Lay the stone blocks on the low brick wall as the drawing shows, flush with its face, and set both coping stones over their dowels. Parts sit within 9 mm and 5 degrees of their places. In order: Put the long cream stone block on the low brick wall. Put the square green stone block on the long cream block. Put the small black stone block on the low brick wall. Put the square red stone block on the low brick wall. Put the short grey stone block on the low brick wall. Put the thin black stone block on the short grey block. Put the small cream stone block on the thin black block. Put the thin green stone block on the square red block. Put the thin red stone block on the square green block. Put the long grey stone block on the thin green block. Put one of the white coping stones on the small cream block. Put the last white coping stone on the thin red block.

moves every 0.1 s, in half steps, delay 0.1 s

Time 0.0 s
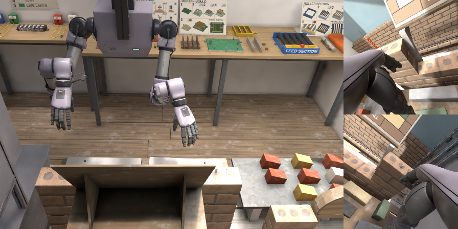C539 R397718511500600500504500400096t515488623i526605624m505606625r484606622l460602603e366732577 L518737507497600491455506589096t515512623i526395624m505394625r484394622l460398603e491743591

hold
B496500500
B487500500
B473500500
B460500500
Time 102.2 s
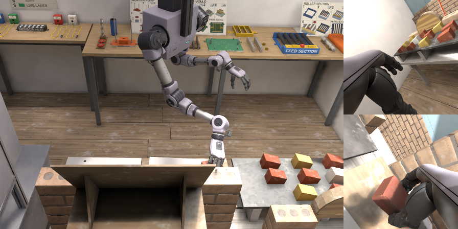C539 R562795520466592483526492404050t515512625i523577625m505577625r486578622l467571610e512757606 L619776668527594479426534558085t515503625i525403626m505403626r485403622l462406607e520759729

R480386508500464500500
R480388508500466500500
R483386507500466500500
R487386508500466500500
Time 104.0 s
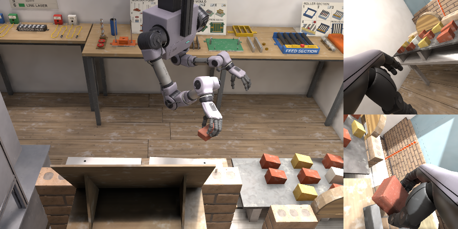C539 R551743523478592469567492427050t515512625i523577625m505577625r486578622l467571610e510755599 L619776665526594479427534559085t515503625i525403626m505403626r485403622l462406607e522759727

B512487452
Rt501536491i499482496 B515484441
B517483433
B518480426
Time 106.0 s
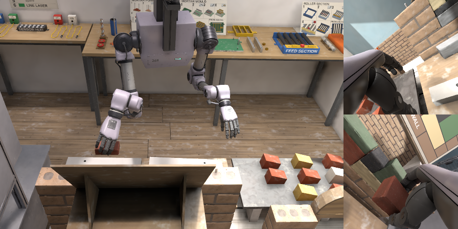C539 R439743493463592491505492400050t514512625i523576625m505577625r486578622l467571610e456755577 L581776559507594467481534592085t515503625i525403626m505403626r485403622l462406607e546759670

hold
hold
R505494485
R512490468
R520488444500498500500
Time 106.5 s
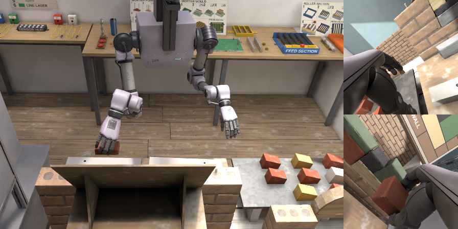C539 R439743492463592491505492400050t514512625i523576625m505577625r486578622l467571610e457755576 L581776559507594467481534592085t515503625i525403626m505403626r485403622l462406607e546759670

R525488426
R520488414
R513488405
R500496406498498499500
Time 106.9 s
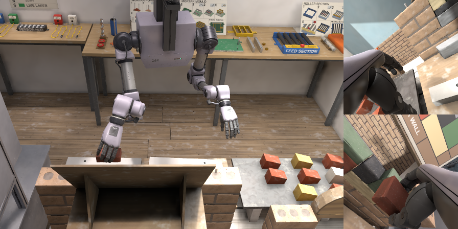C539 R443741478463592491506493400050t514512625i523576625m505577625r486578622l467571610e459749566 L581776559507594467481534592085t515503625i525403626m505403626r485403622l462406607e546759670

R491504414
R488510434
R488510451t503536491
R494506475
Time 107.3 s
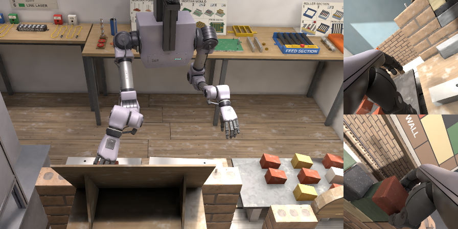C539 R441742461463593491507493400050t514512624i523576625m505577625r486578622l467571610e456741556 L581776559507594467481534592085t515503625i525403626m505403626r485403622l462406607e546759670

R497502490
hold
hold
hold
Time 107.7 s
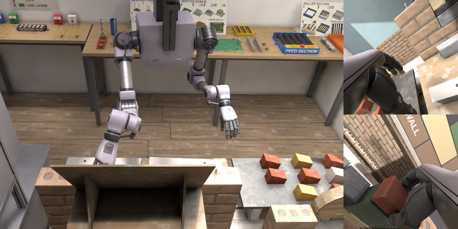C539 R441743457463593490507492401050t514512624i523576625m505577625r486578622l467571610e455740555 L581776559507594467481534592085t515503625i525403626m505403626r485403622l462406607e546759670

hold
R501496498
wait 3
R496500499501500498500
R492504499501502496500
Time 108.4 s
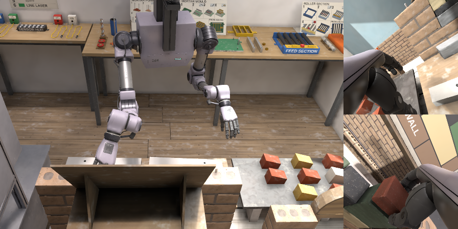C539 R441743457463593490507492401050t514512624i523576625m505577625r486578622l467571610e455740555 L581776559507594467481534592085t515503625i525403626m505403626r485403622l462406607e546759670

R487506500502502494500
R489508500502502494500
R494510500
R498510499
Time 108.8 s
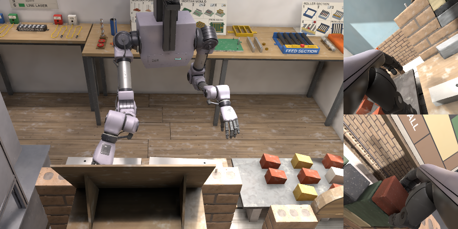C539 R439745457467594492505493400050t514512624i523576625m505577625r486578622l467571610e452740555 L581776559507594467481534592085t515503625i525403626m505403626r485403622l462406607e546759670

R501506498
hold
hold
hold
R498500499t502519498i500491499m500494499r500497499 L490506480501502503500
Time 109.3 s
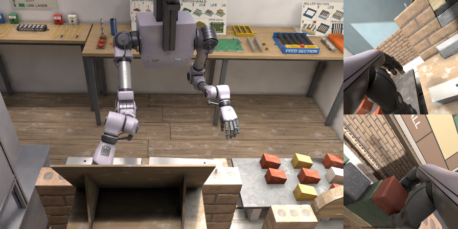C539 R439746457467594492505493400050t514512624i523576625m505577625r486578622l467571610e452740555 L581776559507594467481534592085t515503625i525403626m505403626r485403622l462406607e546759670

Rt500499500i500499500m500499500r500499500 L477512458504506508500
R498498499i500501500m500501500r500501500l500501500 L463516431504510512500
R500494500 L456520420507514515500
R504474506501500498500t500501500i500501500m500501500r500502500l500502500 L452524410508516520500
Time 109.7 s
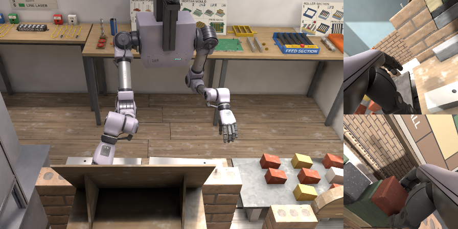C539 R438746457467594492505493400054t514509625i523577626m505578625r486578622l467571610e452740555 L577778551501595468483531594085t515503625i525403626m505403626r485403622l462406607e542762660

R512452515499500496500t499500500i500501500m500501500l500502500 L450524408509518522500
R531444537502498488500t500496500i500504500m500505500r500505500l499505500 L450522408509518522500
R549450558504496482500t500495500i501508500m500508500r499508500l498511500 L452522410509518522500
R562472576504494476500t501494500i501510500m500510500r499510500l497516499 L451524412509518522500
